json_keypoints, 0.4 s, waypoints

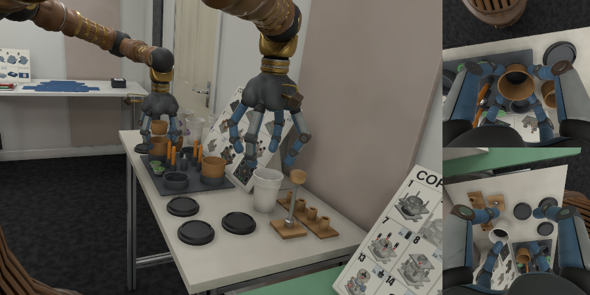R 617 -382 208, 1 0 -100, -60 80 -1, 101, tips 0 -60 179, 60 0 178, 0 60 179, -60 0 178. L 499 107 77, 0 0 -100, -60 80 0, 72, tips 0 46 178, 46 0 178, 0 -46 178, -46 0 178. Base. Camera 222 -972 453, 41 85 -33, 91 -41 9
{"right": {"points": [616.3, -382.4, 328.2, 653.5, -430.9, 208.6, 581.1, -334.0, 207.9], "thumb": [0.0, -60.4, 178.6], "index": [59.9, 0.1, 178.3], "middle": [-0.1, 60.2, 178.6], "ring": [-60.2, -0.2, 178.3]}, "left": {"points": [499.3, 106.8, 196.8, 471.6, 144.0, 76.9, 526.7, 70.1, 76.6], "thumb": [0.0, 46.1, 178.2], "index": [46.0, 0.1, 178.0], "middle": [0.0, -45.6, 178.0], "ring": [-45.8, 0.2, 177.8]}, "base": [0.0, 0.0, 0.000]}

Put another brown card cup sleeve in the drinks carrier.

{"right": {"points": [616.4, -382.4, 328.1, 653.6, -431.1, 208.5, 581.2, -334.2, 207.7], "thumb": [0.0, -60.5, 178.6], "index": [60.2, 0.2, 178.3], "middle": [-0.1, 60.3, 178.6], "ring": [-60.5, -0.2, 178.3]}, "left": {"points": [498.8, 106.4, 195.0, 475.6, 137.6, 75.1, 521.8, 75.7, 74.9], "thumb": [0.0, 44.1, 177.2], "index": [42.0, 0.1, 176.9], "middle": [0.0, -41.0, 176.9], "ring": [-41.8, 0.2, 176.8]}}
